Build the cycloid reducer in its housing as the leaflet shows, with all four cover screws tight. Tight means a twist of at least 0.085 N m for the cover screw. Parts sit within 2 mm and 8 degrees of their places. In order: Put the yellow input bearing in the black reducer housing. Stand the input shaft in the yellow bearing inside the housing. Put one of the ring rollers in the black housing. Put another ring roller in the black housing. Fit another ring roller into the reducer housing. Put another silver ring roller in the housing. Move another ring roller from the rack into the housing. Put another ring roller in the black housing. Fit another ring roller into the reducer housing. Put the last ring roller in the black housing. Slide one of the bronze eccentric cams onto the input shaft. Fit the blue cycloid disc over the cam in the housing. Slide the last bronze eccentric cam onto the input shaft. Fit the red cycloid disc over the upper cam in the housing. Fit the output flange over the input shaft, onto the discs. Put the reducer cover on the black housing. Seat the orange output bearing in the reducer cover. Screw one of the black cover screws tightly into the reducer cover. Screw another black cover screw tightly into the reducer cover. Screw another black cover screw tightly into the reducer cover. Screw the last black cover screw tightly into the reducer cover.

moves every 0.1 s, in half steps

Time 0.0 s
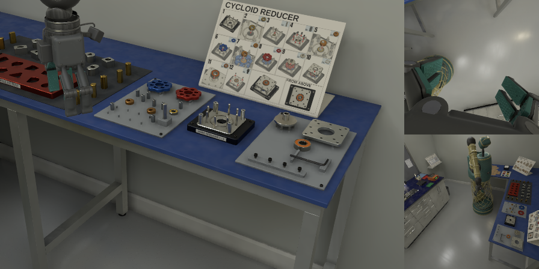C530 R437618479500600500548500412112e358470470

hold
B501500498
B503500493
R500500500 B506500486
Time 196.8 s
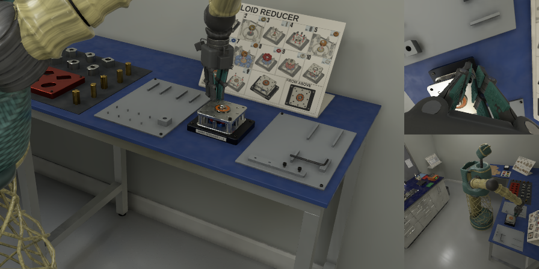C530 R515663591500600500589499545012e522524503

R505500519
R494500534
R482500529
R479500505
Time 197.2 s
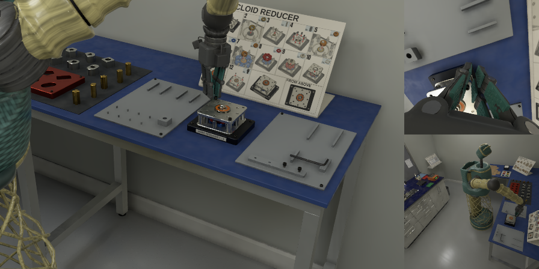C530 R512663595500600500589500545012e521525506

R492500475
R511500458e510496465
R526500463
R525498484
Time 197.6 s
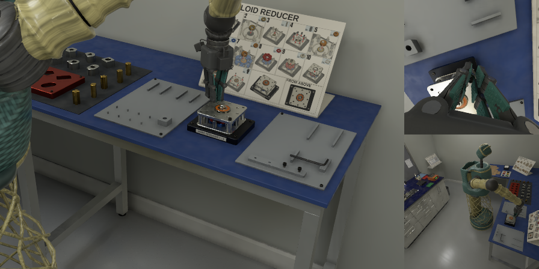C530 R515663590500600501589499546012e523524502

R507498523
R490502545
R481500535
R482500504
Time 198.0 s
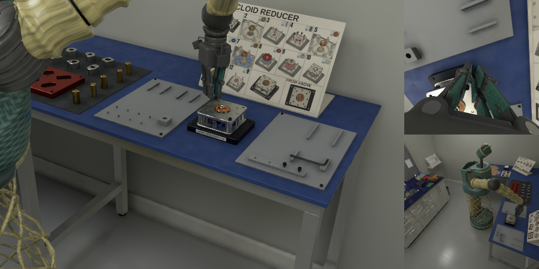C530 R513663595500600499589500545012e521525506

R496500472e504492481
R509500459
R515500466
R511500487
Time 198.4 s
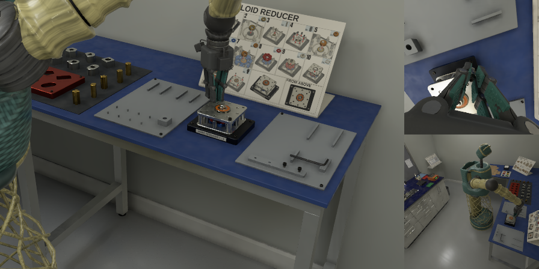C530 R515663589500600501589499546012e523523502

hold
R500500502
hold
hold
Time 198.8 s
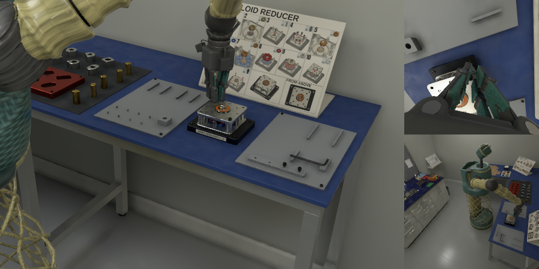C530 R516663589500600500589500545012e523524501

R507500503
R509500510
R499500529
R486498546
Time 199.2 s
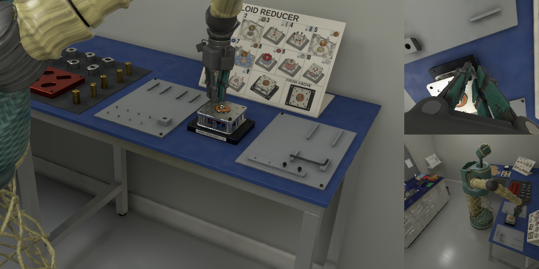C530 R516663590500600499589500545014e523524503

R477498540
R477498516e497498505
R492498481
R513498458502500500500
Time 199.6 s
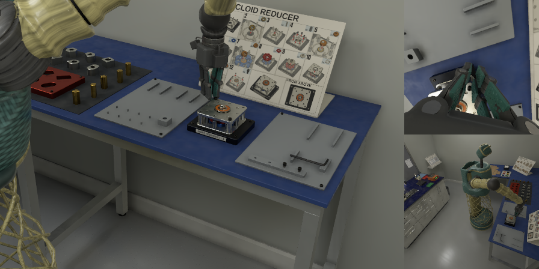C530 R512663594500600502589499546014e521524506

R528498463
R525498484
R505496521
R487498542
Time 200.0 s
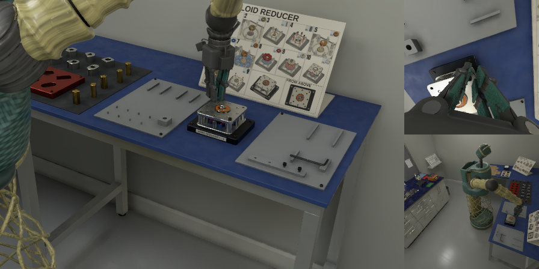C530 R515663591500600500589501545013e523524502

R477500534e490500527
R477500505
R492500473
R509500459
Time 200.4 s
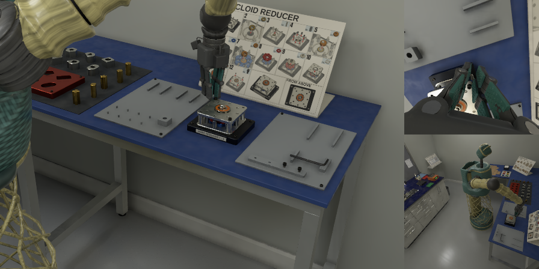C530 R513663593501600501589499546014e521523505

R521500466
R519498494
R504498526
R485498542e495510530
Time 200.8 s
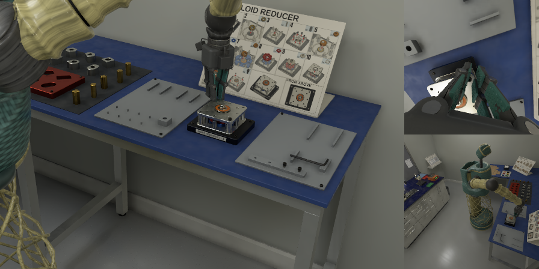C530 R515663591500600500589500545013e522524503

R479500532
R481500505
R494500473
R511498460
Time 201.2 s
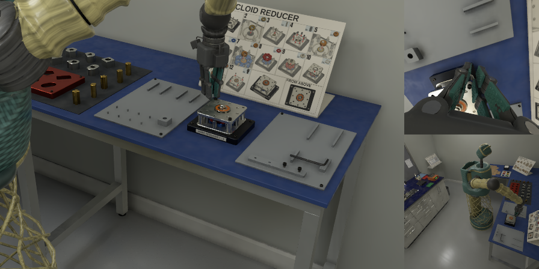C530 R513663593501600501589499546014e521523505

R523502466
R519500494
R504498526
R487498542
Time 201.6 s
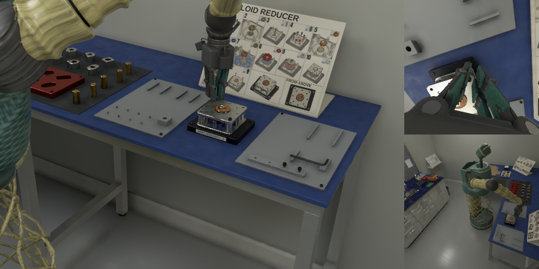C530 R515663592500600499589501545013e522524503

R479500532e493502524
R479502505
R494502473
R513498458
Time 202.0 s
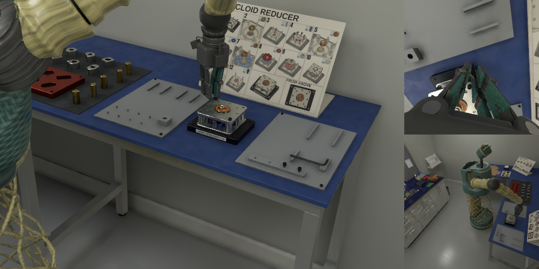C530 R512663594500600501589499545013e521523505

R524502464
R525502484
R506500519
R487500542e491508533
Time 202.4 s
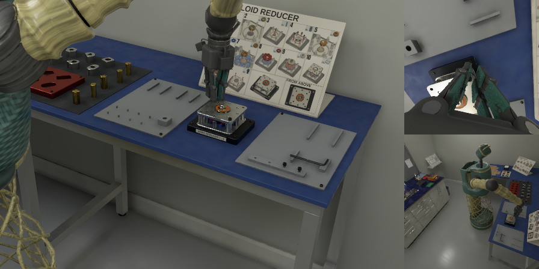C530 R515663591500600500589500545013e523524503

R477500532e489500525
R479498505
R496498472
R511500458
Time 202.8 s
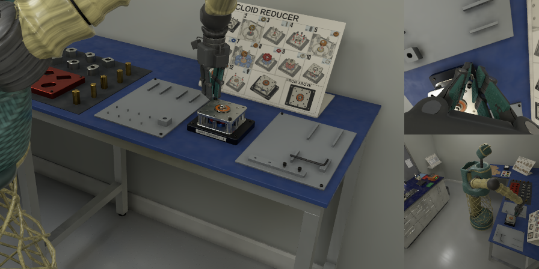C530 R513663593501600501589499546014e521523505

R521502466
R519500492
R503500524
R487500542e495510532
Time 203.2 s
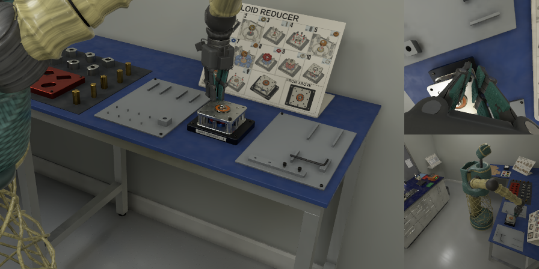C530 R515663592500600500589500545013e522524503

R479500532
R479500507
R494500475
R511498460
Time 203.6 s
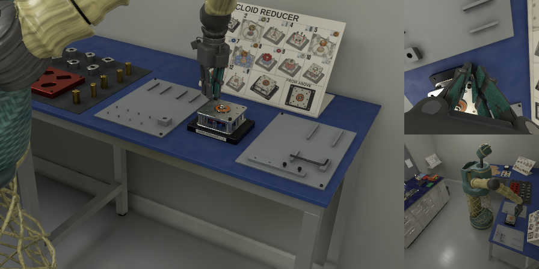C530 R513663593501600501589499546014e521523505

R523502466
R522500491
R505498523
R488498544e493508530
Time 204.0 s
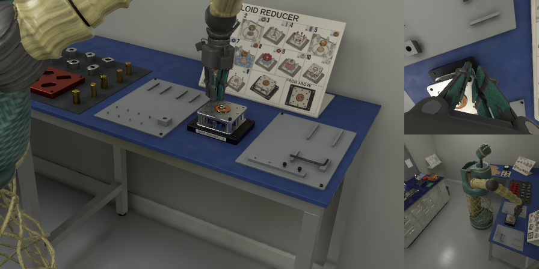C530 R515663591500600500589500545014e522524503

R479498532
R479498507
R492498481
R507498470
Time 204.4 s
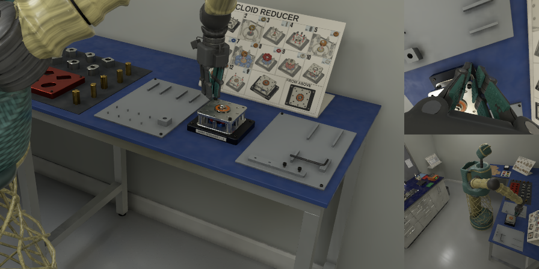C530 R513663594501600501589499546014e521523506

R512502473
R510502483498502500487
hold
R500500498
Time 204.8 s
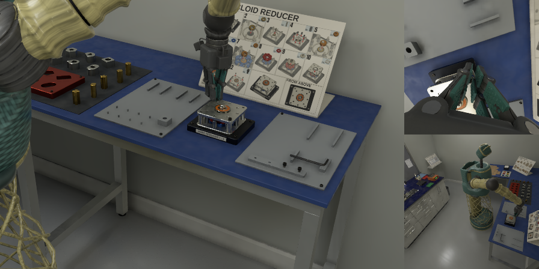C530 R514663591501600501589499545009e522523503

hold
hold
hold
R504500499498542500500e491492512
R508500498498582500500
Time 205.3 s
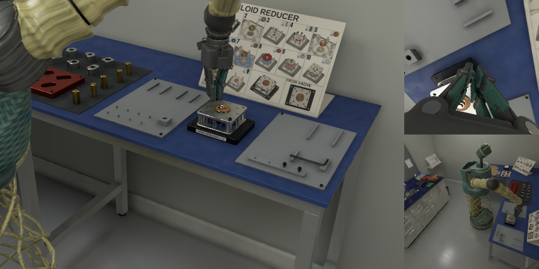C530 R515663591500600500597500526009e521523504

R508502498498596500500
R508502498498590499500e467470534
R504500499500556498500e478482521
R502500500500522500500
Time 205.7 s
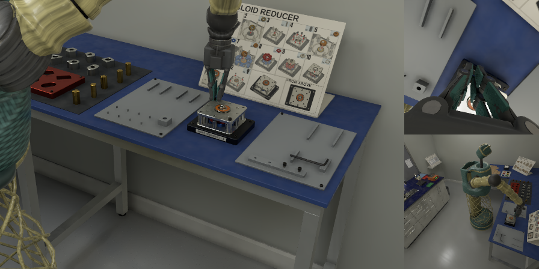C530 R517663591500600500597500475008e515517510

hold
hold
R501500498500540500500
R503502497500572500500
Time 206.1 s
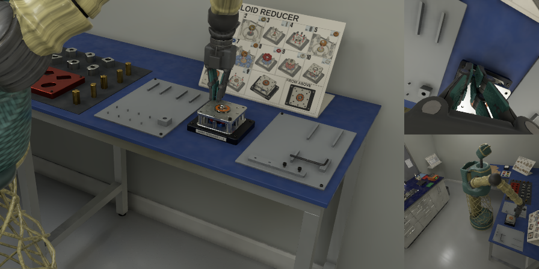C530 R517663591500600500590501456008e514516511

R501502498500552498500
hold
R498502500500504500500
hold
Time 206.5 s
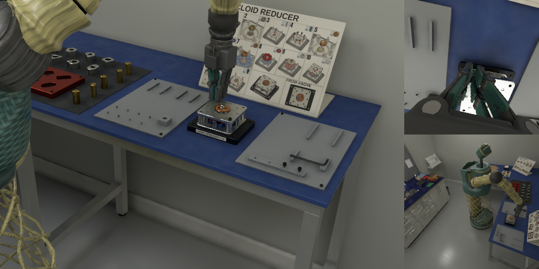C530 R518663591500600500582500442009e510513514

R498500500500500500514
R498500500500500500509
hold
R500500500
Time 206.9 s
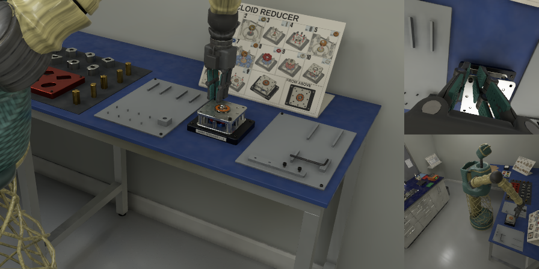C530 R517663591500600500582500442018e510513514

hold
hold
hold
R503480495500496500505
R511464485500492500500e509486461
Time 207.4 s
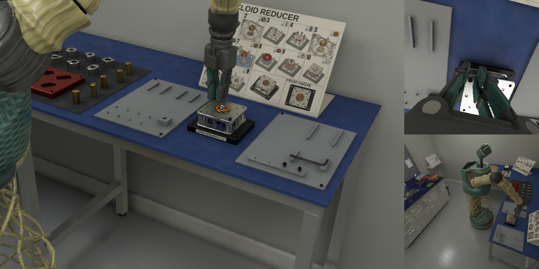C530 R518662591500600500582500443021e510512513

R522468462500488500500e517488443
R534482441500484500500e523494431
R544492426500482500500e529498421
R548498417498480500500e530502415
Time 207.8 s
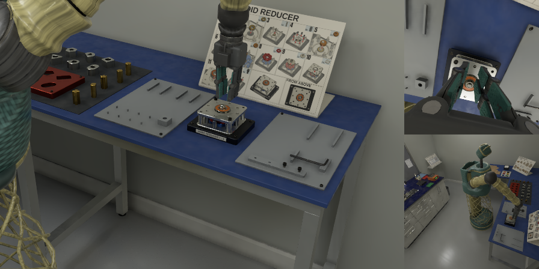C530 R524657581500600500587500451023e515510498

R551500412500480500500e527506414
R551504412500482500500e527510412
R554508414500482500500e526514416
R554514416498482500500e522520419
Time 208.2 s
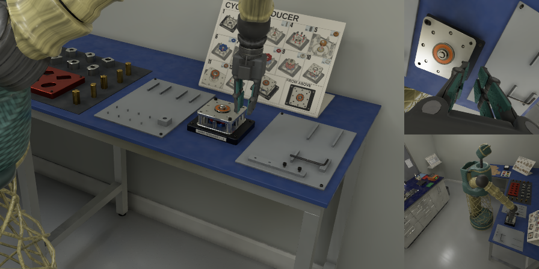C530 R537658560500600501594500466023e522513478

R552518414498482499500e520524419
R550520413500480498500
R548522415500480498500
R546526415498482500500e514528427
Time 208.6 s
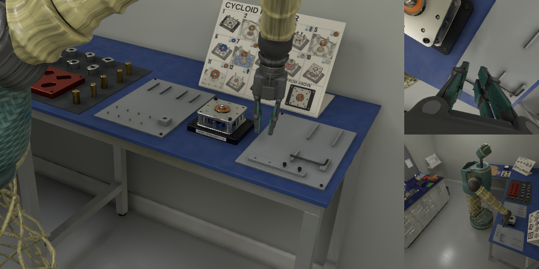C530 R548662540500600501598500481023e526518460

R545524422498482500500e513532425
R544522426500482498500e509530432
R534526443500482498500e508528453
R521528466498482499500e511526475
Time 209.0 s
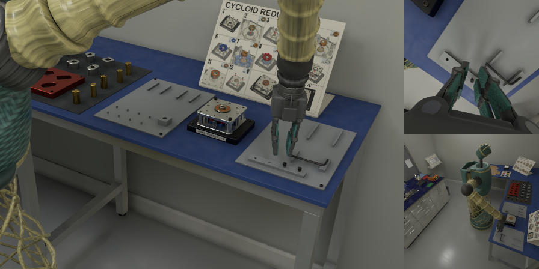C530 R558668525500600501600500495023e528525445

R511518485e506516492
Re500502502
R498498500500500500500
hold
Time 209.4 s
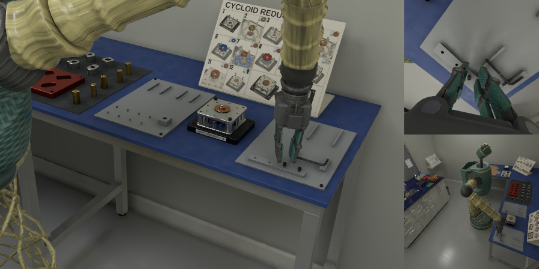C530 R559670523500600500600500499023e529528443

hold
R498508500
R496514501500498500500
R498514500
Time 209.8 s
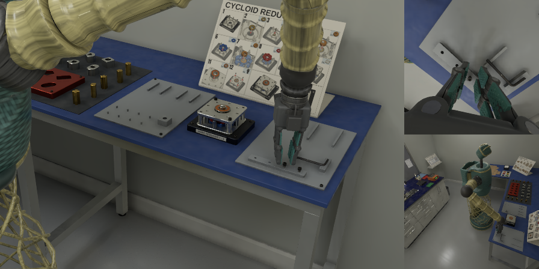C530 R559672523500600500600500500023e530528444

R498510500
R498506500
hold
R500500500
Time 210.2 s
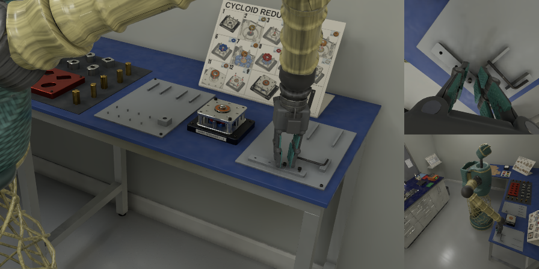C530 R559674523500600500600500500023e530529445

R500500500500500500477
hold
hold
hold
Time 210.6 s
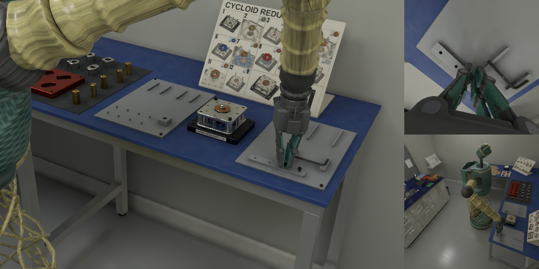C530 R559674523500600500600500500009e530529445

hold
hold
R498478500
R498456500
R498444499
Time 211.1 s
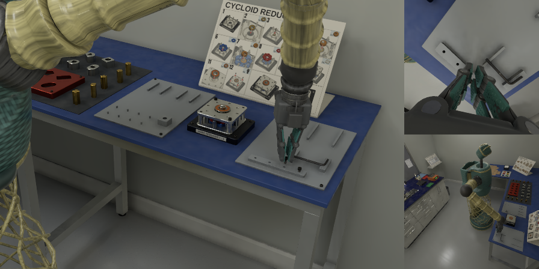C530 R559668522500600500600500500009e529527443

R498446500e484478475
R500466502
R500490500
hold
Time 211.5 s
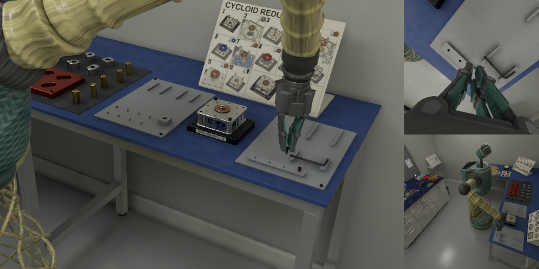C530 R559662522500600500600500500009e526524440

hold
hold
hold
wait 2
R498498500
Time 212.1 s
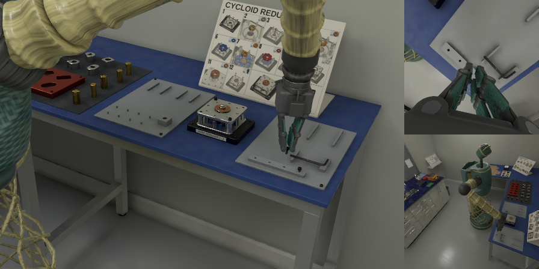C530 R559662522500600500600500500009e526524440

hold
hold
hold
R490496521500490500500
R481492543500478500500
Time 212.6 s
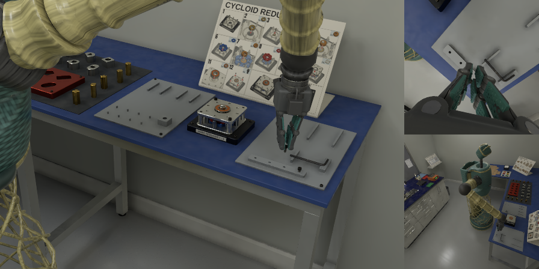C530 R557662525500600500600500505009e527523441

R472490566500474498500e507496546
R465488580500474500500e509498555
R464486584500474500500e506496562
R465484586502474500500e504496563
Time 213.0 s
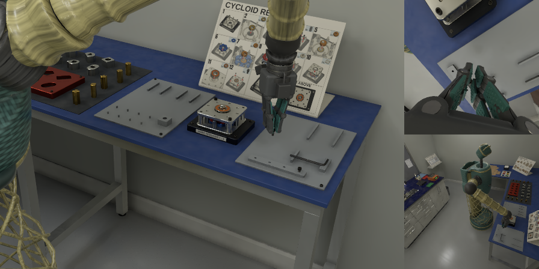C530 R550659543501600499597500526009e528522453

R461484587502474500500e502496563
R459484590502474501500e501498566
R461484587502474501500e498500564
R464484582502474500500e498500560
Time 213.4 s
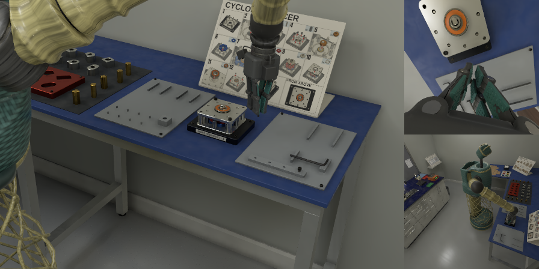C530 R543656559500600500591500542009e528521468

R463486578500474500500e497502558
R462488575500474500500e497504558
R469500563502474500500e499510549
R479512550502476500500e503516540
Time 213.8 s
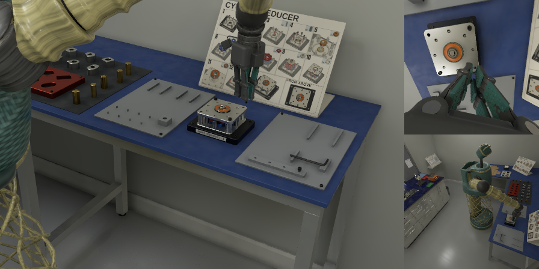C530 R535654575501600500580500559009e527522481

R488524529500482500500
R497528513500490500500
R499520502
R498506500
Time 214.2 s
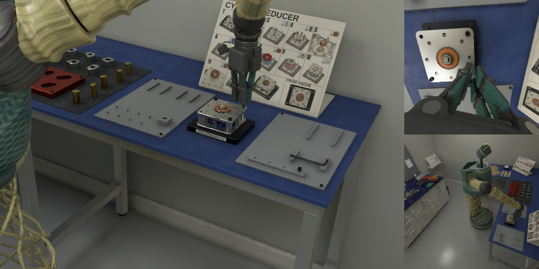C530 R534659579500600500575500566009e528526487

hold
hold
hold
R500502500
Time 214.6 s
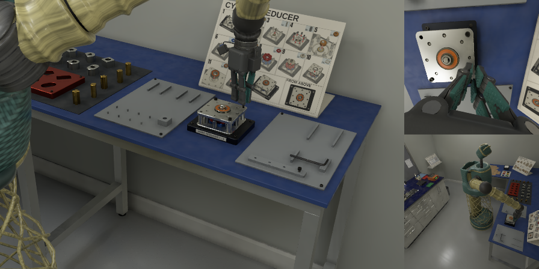C530 R534659580501600500575500566009e528526487

R500506502
R500508502
hold
R498502500
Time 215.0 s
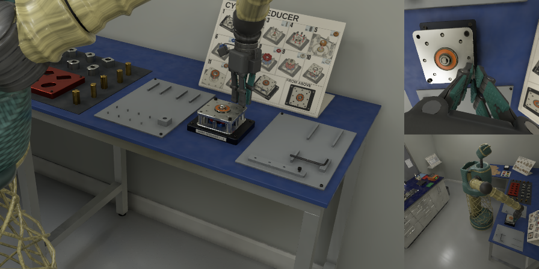C530 R534661580500600500575500566009e528527488

hold
hold
R500506500
R502510500500504500500
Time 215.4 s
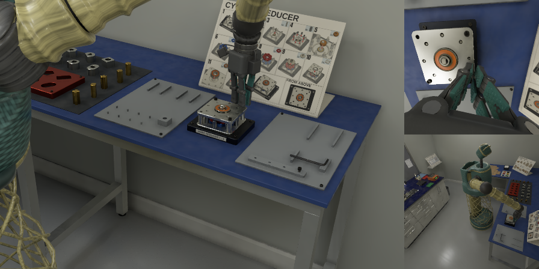C530 R534662580501600500575500566009e528527488

R504508501500532500500
R507502503500564500500e488486519
R509502504500578500500
R509502502500576500514
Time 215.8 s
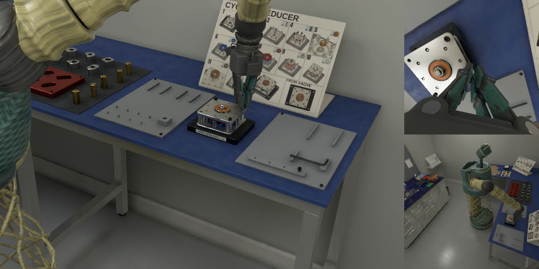C530 R535662581500600500597500525009e526524492

R506502501500546500503
R504502499500516498500
R505500497
R510500498
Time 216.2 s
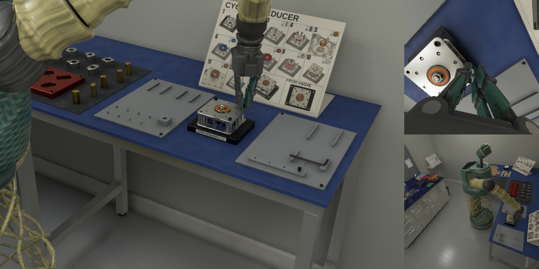C530 R536663580500600500599500511013e524522494

R508500517
R504500534
R491500531e500506516
R482500512e499498504
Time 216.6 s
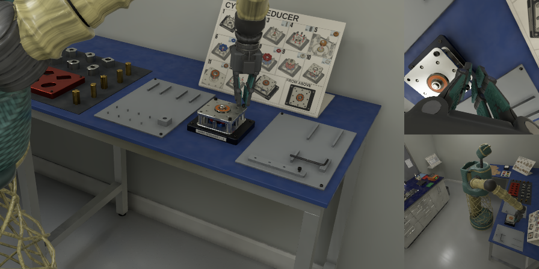C530 R535663585500600499599500511012e524523497

R487502478e499490486
R499500459e501490471
R511500458e506498472
R519498483e507506486
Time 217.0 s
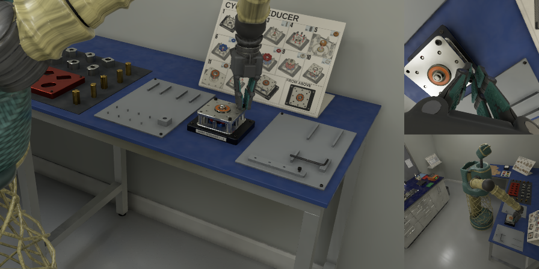C530 R536663579501600500599499512012e524522493

R513498522e503510514
R502500545500500500500e497508531
R490498535
R483498508
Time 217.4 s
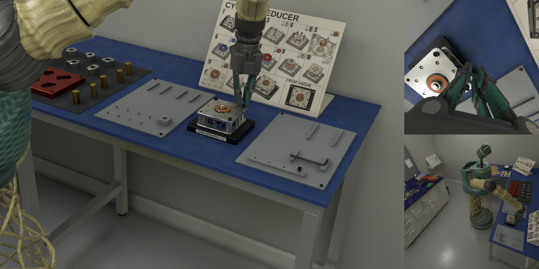C530 R535663585500600500599500511012e524523497

R486498475
R496498458
R503498458
R506496480
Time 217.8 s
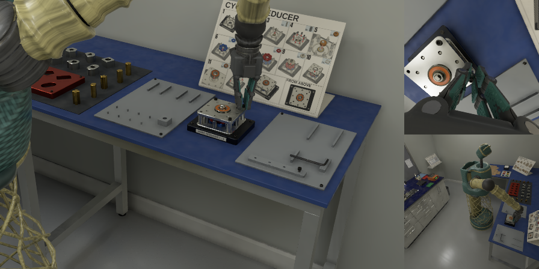C530 R535663579501600501599499512012e524521494

hold
R500498502
hold
hold
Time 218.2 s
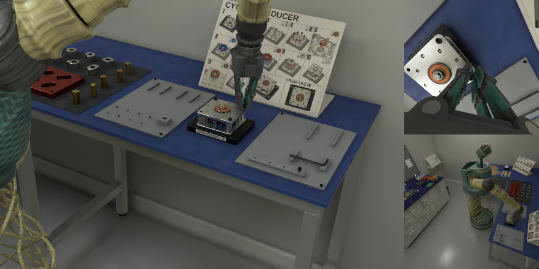C530 R536663579500600500599500512012e524522493

hold
hold
R505500503
R512500506
